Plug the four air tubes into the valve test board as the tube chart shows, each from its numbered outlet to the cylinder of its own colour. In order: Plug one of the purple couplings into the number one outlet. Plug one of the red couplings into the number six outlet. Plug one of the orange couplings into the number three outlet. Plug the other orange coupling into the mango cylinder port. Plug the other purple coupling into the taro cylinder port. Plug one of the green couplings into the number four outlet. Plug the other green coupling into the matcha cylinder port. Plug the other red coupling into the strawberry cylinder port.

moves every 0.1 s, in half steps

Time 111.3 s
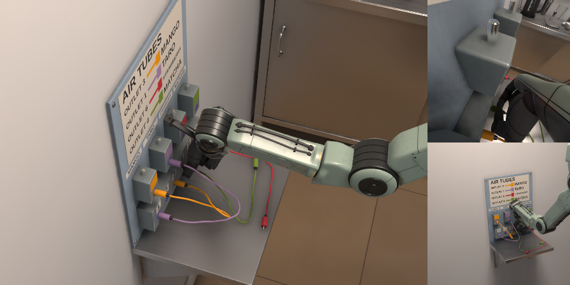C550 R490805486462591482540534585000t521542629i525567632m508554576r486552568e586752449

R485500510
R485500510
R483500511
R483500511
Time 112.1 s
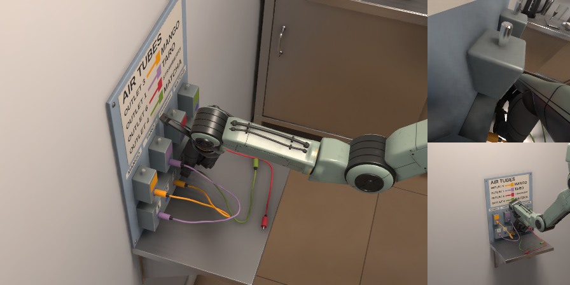C550 R488805487462591482541534585000t518543628i524568632m508554576r486552568e584749450

hold
R488498508
R494498505
hold
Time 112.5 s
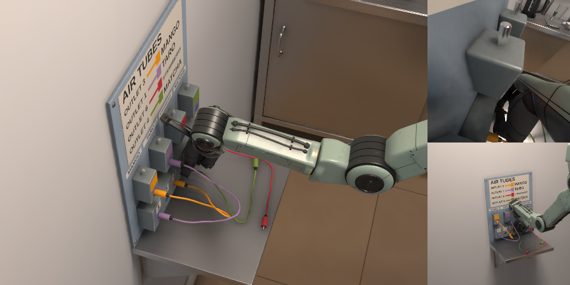C550 R488805487462591482541534585000t518543628i524568632m508554576r486552568e585750450

hold
R496498506t506518490i504481487
Rt502506497i501493496
R498498505t500499500i500501500
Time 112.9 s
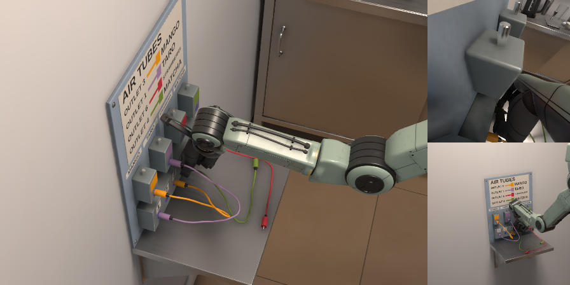C550 R488805487461590482541534585000t518543628i524568632m508554576r486552568e585750450

hold
R499498503t500499500
R504500500i500502500
R521490494t500497500i499504500
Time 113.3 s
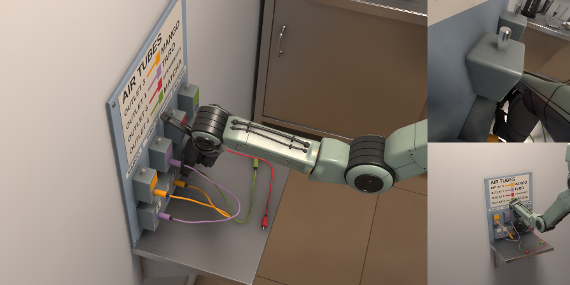C550 R488805488461590482541534585001t518541629i524569632m508554576r486552568e585750450

R541482489t502493500i499508499m500499504r500499503
R566486485504508498500t503491501i499509499m500500507r501498507
R584494485510518497500t503493501i499507499m500500507r501497508
R585502500515532495500t502498500m500500507r500498507
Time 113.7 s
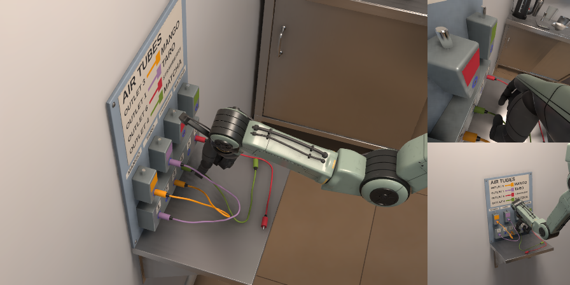C550 R502802486461591488546531583014t520532629i523578631m508554582r487549574e595759447

R577508520521546492500t502501499i500501499m500499506r500499505
R571518532524552490500m500499505
R568524538524552490500r500500502
R569532535525552492500
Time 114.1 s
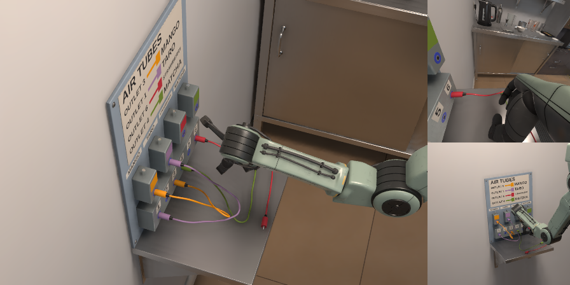C550 R518805493467593516575516565013t522533628i523579630m508552589r487548579e600763444

R568538529525552492500m500500501
R555540522522546491500
R537536515519538493500
R521530510513528496500
